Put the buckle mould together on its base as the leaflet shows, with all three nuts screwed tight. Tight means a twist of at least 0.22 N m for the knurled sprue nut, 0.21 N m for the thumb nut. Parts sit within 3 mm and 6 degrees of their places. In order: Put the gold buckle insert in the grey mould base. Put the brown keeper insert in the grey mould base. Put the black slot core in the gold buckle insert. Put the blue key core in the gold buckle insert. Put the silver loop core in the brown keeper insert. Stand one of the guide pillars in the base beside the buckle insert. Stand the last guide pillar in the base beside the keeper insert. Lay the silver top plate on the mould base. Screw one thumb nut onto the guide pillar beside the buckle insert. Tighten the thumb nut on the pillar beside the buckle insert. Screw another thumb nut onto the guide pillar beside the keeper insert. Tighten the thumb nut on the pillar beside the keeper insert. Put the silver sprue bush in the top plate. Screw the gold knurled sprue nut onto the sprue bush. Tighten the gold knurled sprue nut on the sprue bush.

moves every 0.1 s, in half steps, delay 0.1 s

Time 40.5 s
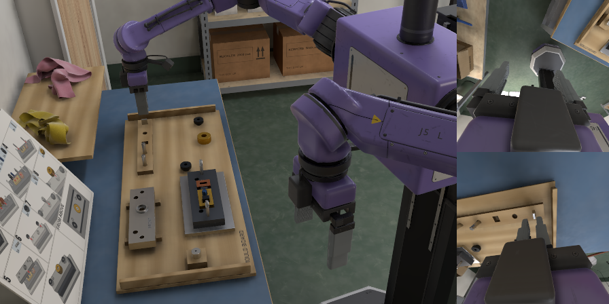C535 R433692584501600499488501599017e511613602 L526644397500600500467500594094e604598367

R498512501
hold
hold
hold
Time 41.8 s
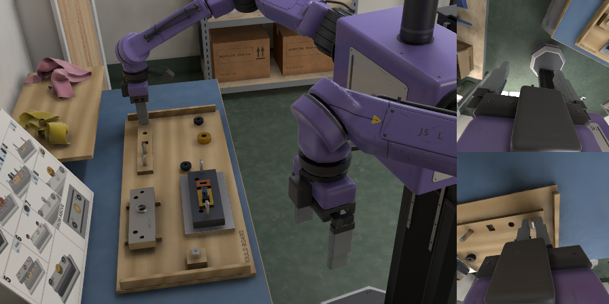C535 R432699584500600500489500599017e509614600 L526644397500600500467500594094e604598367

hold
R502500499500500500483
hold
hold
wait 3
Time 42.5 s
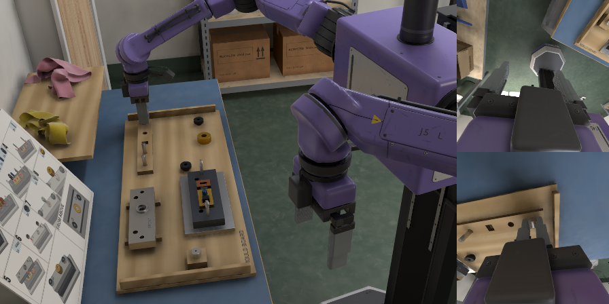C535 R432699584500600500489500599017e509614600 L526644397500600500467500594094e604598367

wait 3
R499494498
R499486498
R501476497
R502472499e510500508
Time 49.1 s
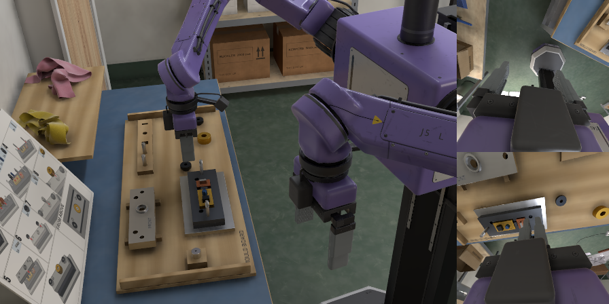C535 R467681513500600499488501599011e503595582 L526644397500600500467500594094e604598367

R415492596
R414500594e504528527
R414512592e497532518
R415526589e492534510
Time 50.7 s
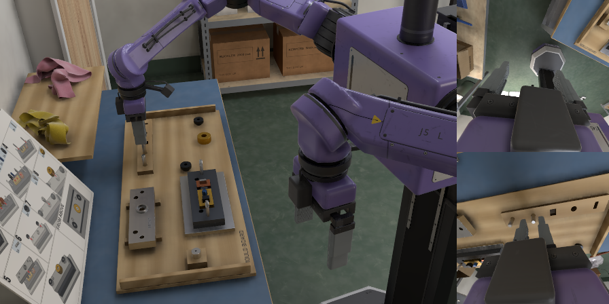C535 R435691546500600500488500599026e502607589 L526644397500600500467500594094e604598367

hold
R502506499
R504512500
R505520501
R503522501
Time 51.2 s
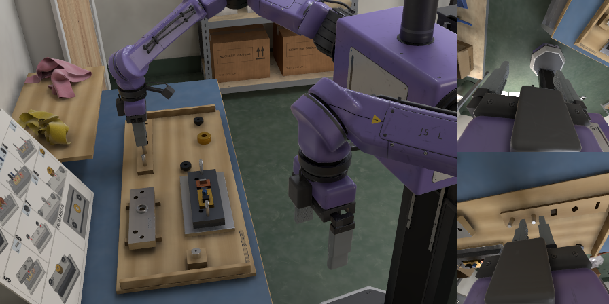C535 R436693546500600500488500599026e502607589 L526644397500600500467500594094e604598367

R501520502
R500516500
R500510500
hold
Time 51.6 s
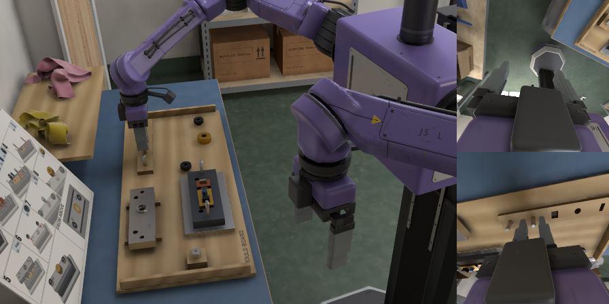C535 R436696546500600500488500599026e501608588 L526644397500600500467500594094e604598367

hold
hold
R500498500500500500474
hold
hold
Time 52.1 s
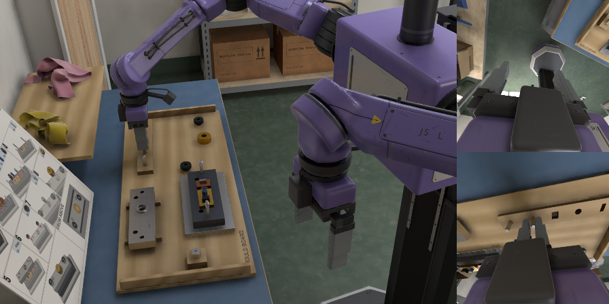C535 R436696546500600500488500599009e501609588 L526644397500600500467500594094e604598367

R500500500
R501496502
R501490502
R501480502e508498509
R501472502
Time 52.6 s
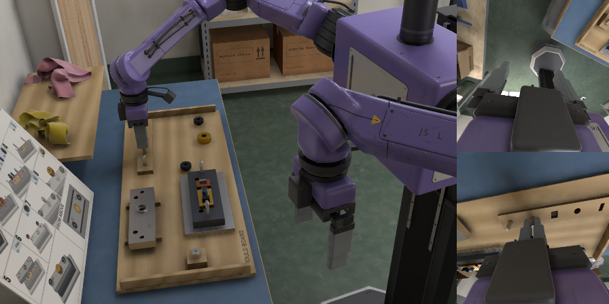C535 R436695547500600500488500599009e501608589 L526644397500600500467500594094e604598367

R501474502
R501482502
hold
hold
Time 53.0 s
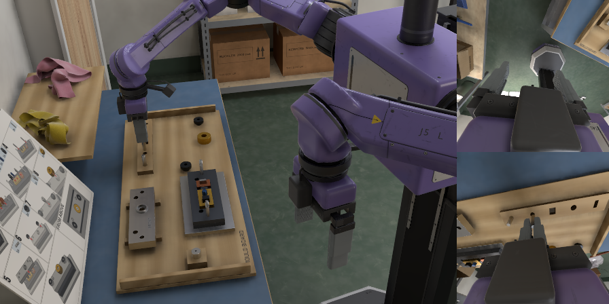C535 R436691547500600500488500599009e502607590 L526644397500600500467500594094e604598367

hold
R506482494500504500500
R513464483500508500500
R527448459500516500500
R541446435500524500500e506466490
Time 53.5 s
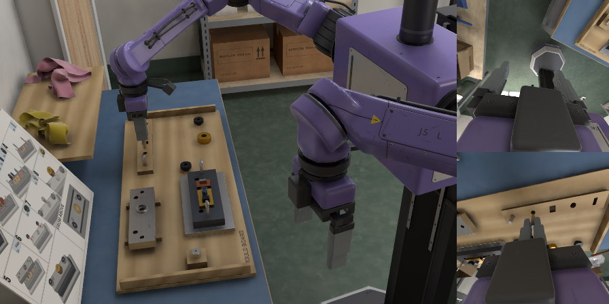C535 R437688546500600500490500600009e503606590 L526644397500600500467500594094e604598367

R552450410500532500500e503458477
R557458395500536500500e497454463
R561470390500540500500e494452450
R563476389500540500500e493454444
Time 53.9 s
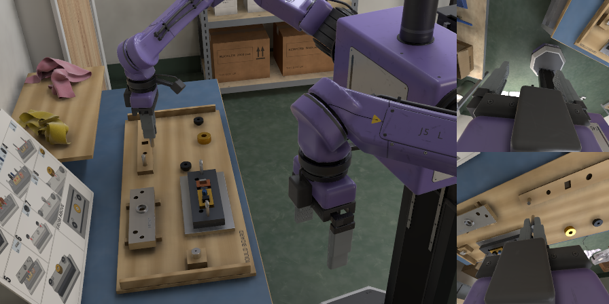C535 R446679531500600500509500600009e504598586 L526644397500600500467500594094e604598367

R567484389499542498500e493454437
R569488388499542498500e494456430
R571496387499542498500e495458420
R570502385498542501500e497462411
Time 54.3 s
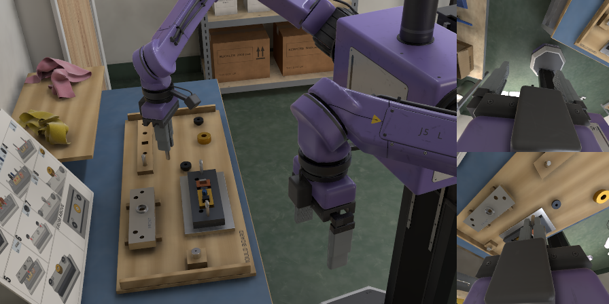C535 R458676511500600501535499594009e502590574 L526643397500600500467500594094e604598367

R567510385498542501500e498468406
R563516389497540499500e499478403
R553526404497534499500e499490410
R542536425497528499500e498500425
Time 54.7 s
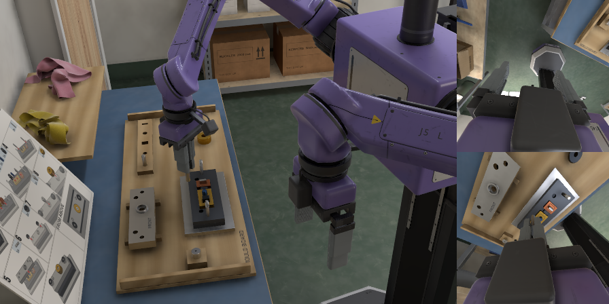C535 R470677490500600501558499581009e502583557 L526644397500600500467500594094e604598367

R526540453498518501500e493508448
R510538478
R501524495
hold
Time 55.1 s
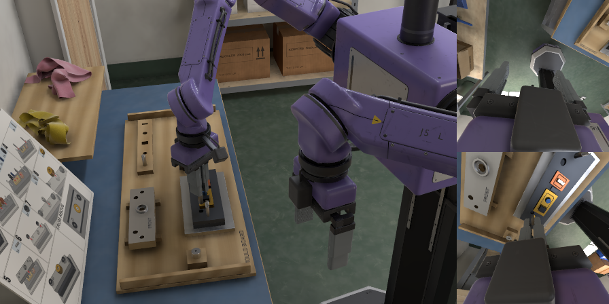C535 R476684480500600500568500573009e501584546 L526644397500600500467500594094e604598367

R500502500
hold
hold
R498508501
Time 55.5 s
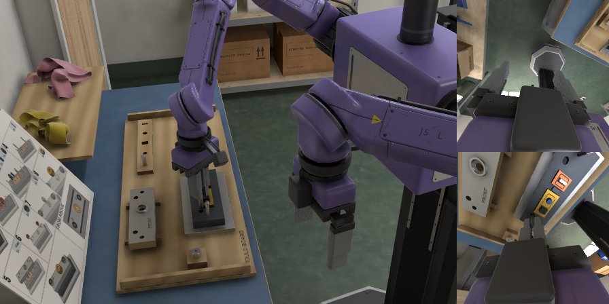C535 R476685480500600500568500573009e501585546 L526644397500600500467500594094e604598367

R497516502
R497518502
R497514502
R498512501
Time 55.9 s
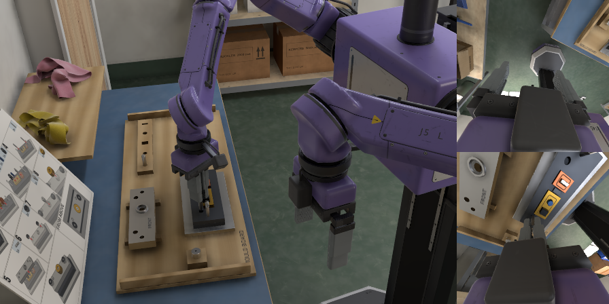C535 R475688480500600500568500573009e500586545 L526644397500600500467500594094e604598367

R500510500
hold
hold
hold
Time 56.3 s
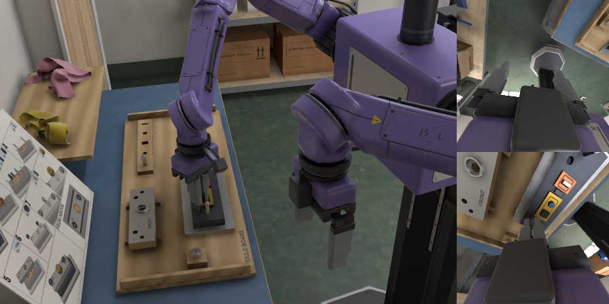C535 R475690480500600500568500573009e500586544 L526644397500600500467500594094e604598367

R500506500
R500510500
R500512500
R501510502
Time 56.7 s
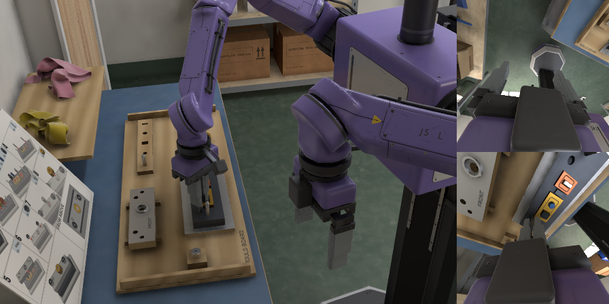C535 R475691480500600500568500573009e500587544 L526644397500600500467500594094e604598367

hold
hold
hold
R500506500501500497518
hold
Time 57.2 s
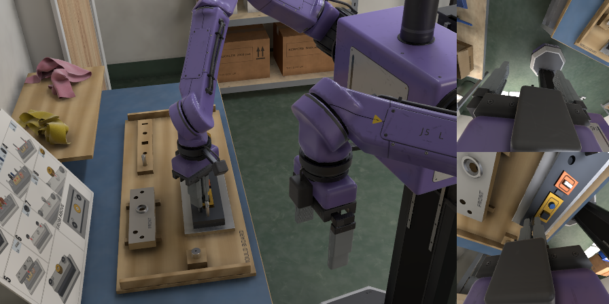C535 R475691480499600500568501573009e500587544 L526644397500600500467500594094e604598367

hold
hold
R501496502
R501480502
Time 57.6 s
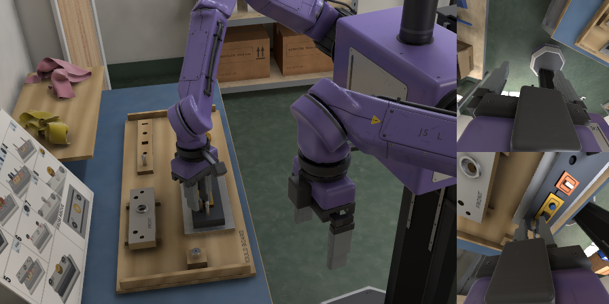C535 R475692480500600500568500573027e499587543 L526644397500600500467500594094e604598367

R496462505500496500500
R484448523500480500500e505490544
R465442548500456500500e500500572
R443450577500428500500e492520597
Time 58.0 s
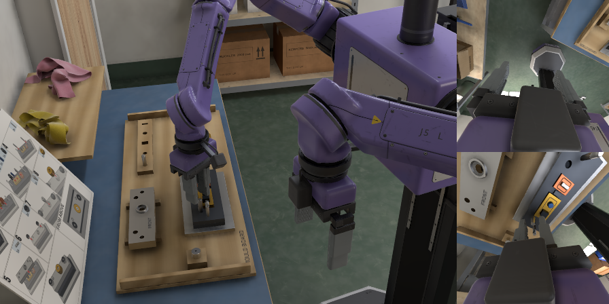C535 R474686481500600500565500576027e500585547 L526644397500600500467500594094e604598367

R424462600500406500500e491536607
R416480614500394500500e492550609
R416494618500388500500e496560604
R420506621503388501500e501564592
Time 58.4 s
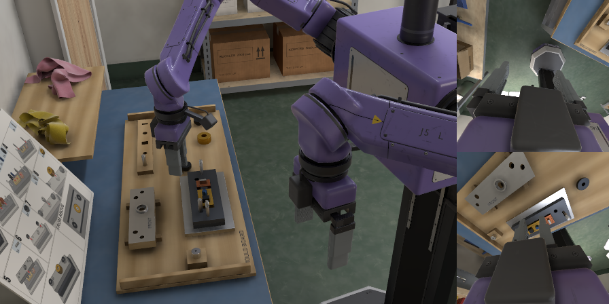C535 R462678497500600499517501599027e499591566 L526644397500600500467500594094e604598367

R422514620503388501500e504562579
R425524613503394501500e504560562
R429532601501402502500e502556547
R442540583501418502500e499550531
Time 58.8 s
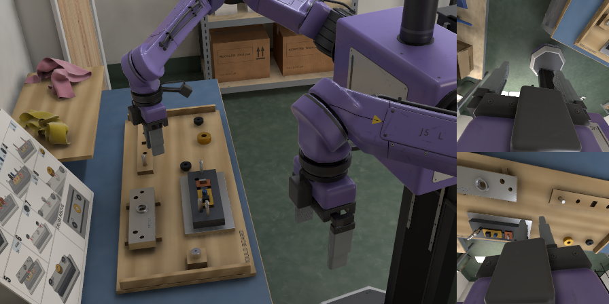C535 R448680519500600499449501586027e499602581 L526643397500600500467500594094e604598367

R454546564501438502500
R472544539503462501500
R485538518501482502500
R494524506500494500500
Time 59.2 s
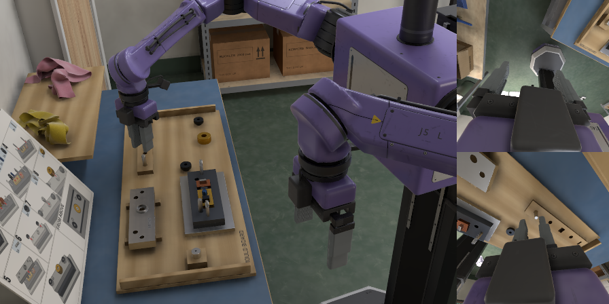C535 R438688532500600500418500557027e499610586 L526644397500600500467500594094e604598367

R498512501
hold
hold
hold
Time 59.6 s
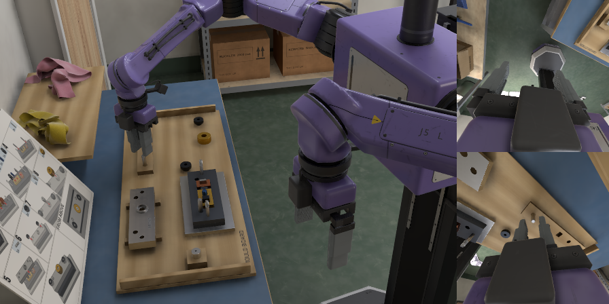C535 R438691532500600500416500555027e498612585 L526644397500600500467500594094e604598367

R500506500
R499514498
R499522498
R499522498
R500520500
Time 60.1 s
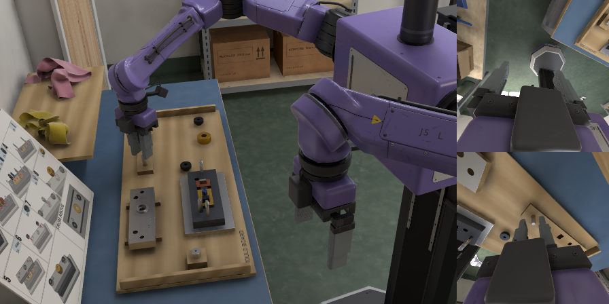C535 R438694532500600500416500555027e498612585 L526644397500600500467500594094e604598367

R500516500
hold
hold
hold
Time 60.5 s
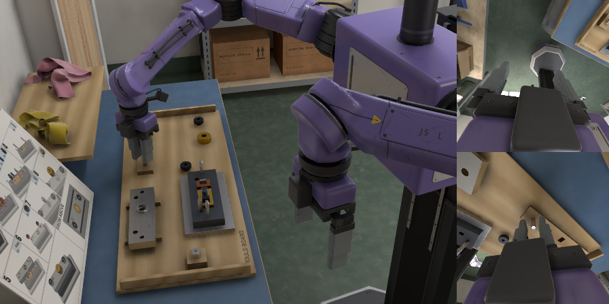C535 R438696532500600500416500555027e497613584 L526644397500600500467500594094e604598367

R500500500500500500473
hold
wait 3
R500494500
R502486499
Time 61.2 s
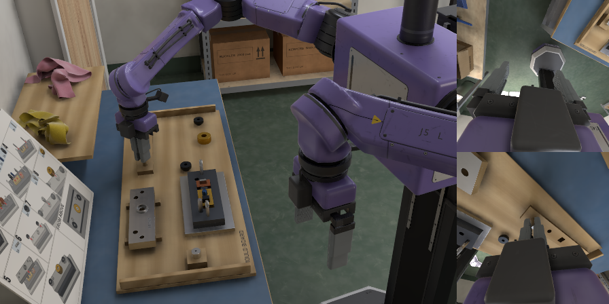C535 R437696532500600500416500555009e497613584 L526644397500600500467500594094e604598367

R502476499
R500470500
R500478500
hold
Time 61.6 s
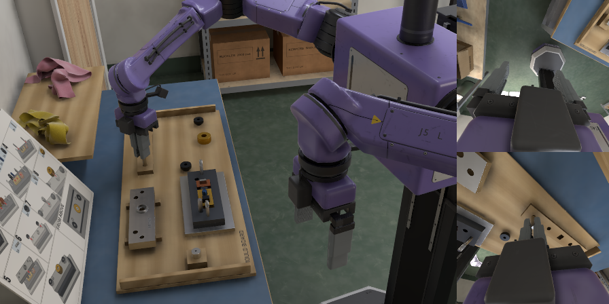C535 R438693532500600500416500555009e498612584 L526644397500600500467500594094e604598367

hold
R500500500
hold
R502496499
R507484496e504500507
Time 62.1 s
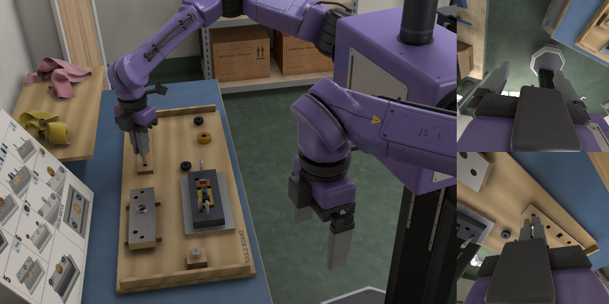C535 R438691532500600500416500555009e498611584 L526644397500600500467500594094e604598367

R519468489
R541458471
R563454454
R585460439
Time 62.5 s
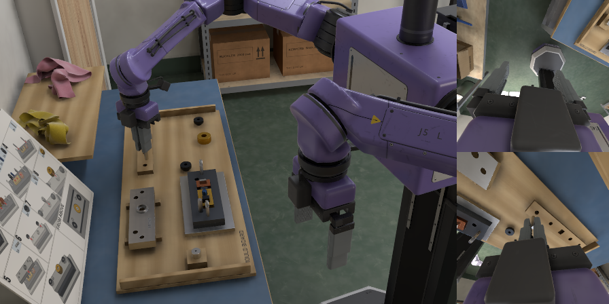C535 R441687530500600500416500555009e499610586 L526644397500600500467500594094e604598367

R597470432e510474501
R602482429e504478495
R601494432e500480488
R589508439e494484482
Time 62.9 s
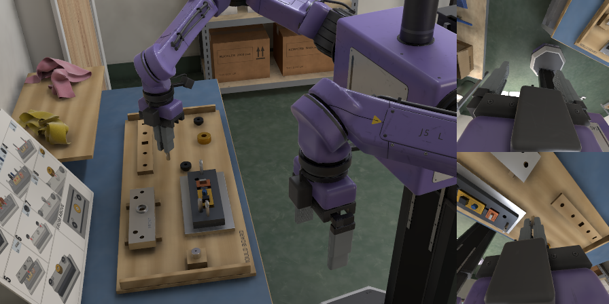C535 R457681518499600500416500555009e501605587 L526644397500600500467500594094e604598367

R576522451e492494482
R548532467
R526536485
R508526498500502500500
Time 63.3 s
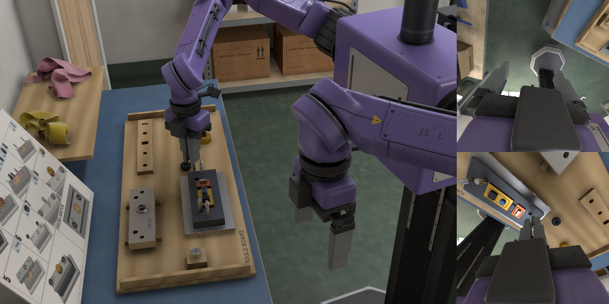C535 R471684508500600500416500555009e500603583 L526644397500600500467500594094e604598367

hold
R500502500
hold
hold
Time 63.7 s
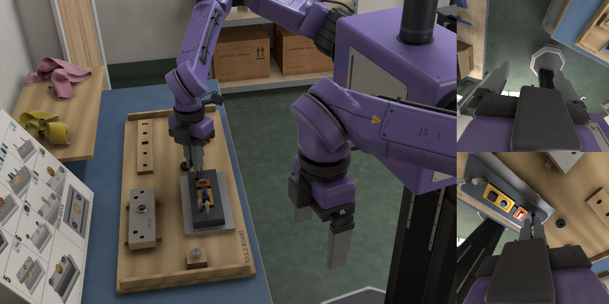C535 R472687508500600500417500555009e499603582 L526644397500600500467500594094e604598367

R497502499
R496508498
R496512498
R497514499
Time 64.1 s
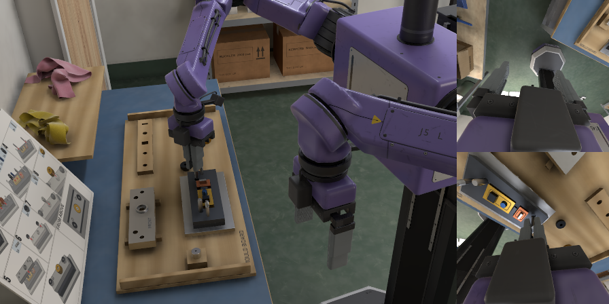C535 R472688508500600500417500556009e499604582 L526644397500600500467500594094e604598367

hold
hold
hold
hold
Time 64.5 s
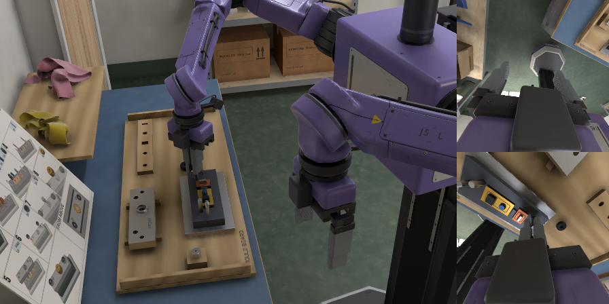C535 R472690508500600500417500556009e499604581 L526644397500600500467500594094e604598367

R500506500
R498510501
R498512501
R498510501
hold
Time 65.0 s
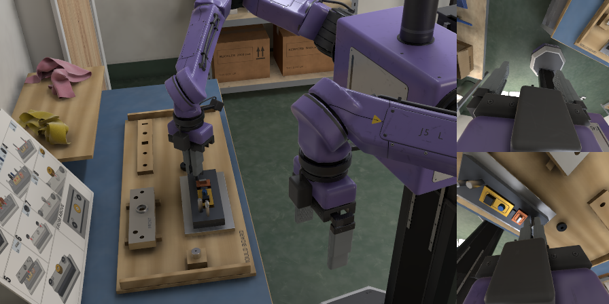C535 R472691508500600500417500555009e498605581 L526644397500600500467500594094e604598367

hold
hold
R498506501500500500540
R498506501500500500540
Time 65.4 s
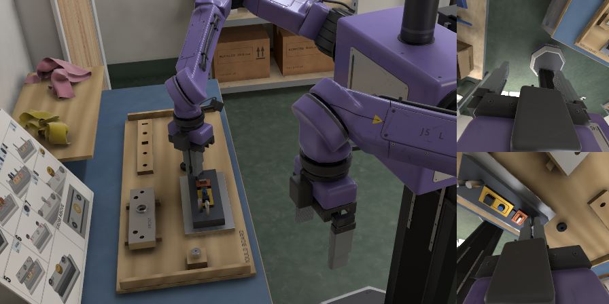C535 R472691508500600500417500555009e498605581 L526644397500600500467500594094e604598367

R498506501500500500540
R500502500500500500533
hold
R502498499
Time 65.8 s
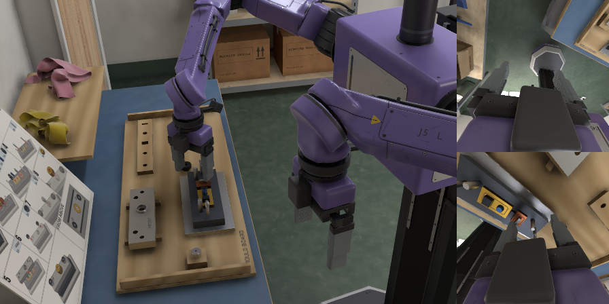C535 R471692508500600500417500555072e498605581 L526644397500600500467500594094e604598367

R499496498500498500500
R493486492500494500500
R485476486500490500500
R470472473498480501500
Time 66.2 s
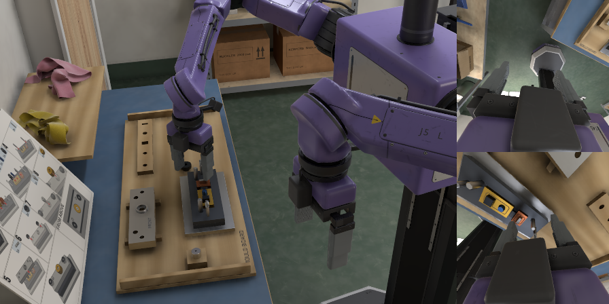C535 R471690507500600500416500554072e498605581 L526644397500600500467500594094e604598367

R456476461500470500500e483502463
R445482449500462500500e475512450
R441488442500458500500
R436494438500456500500
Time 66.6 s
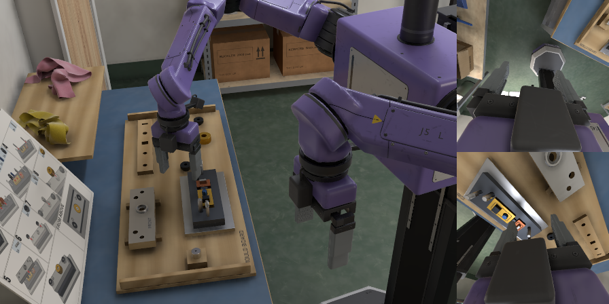C535 R463686500500600500407500536072e495605574 L526643397500600500467500594094e604598367

R434498439498456501500
R437504440498456501500
R439508443498458501500e480538430
R445518449499462503500
